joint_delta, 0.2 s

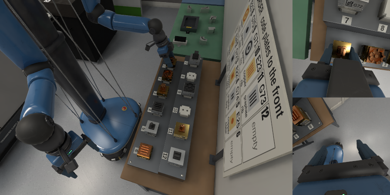R joints 41 -10 119 5 -98 155, 342 -416 131, 20 -5 -98, -25 -97 0, 94. L joints 1 -8 99 -1 -67 3, 474 230 45, 41 3 -91, 7 -100 0, 53. Torso joints 831. Base. Camera 622 -439 685, -25 50 -83, 93 36 -7

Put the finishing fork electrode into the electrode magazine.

L502500501501499498527 B500500500
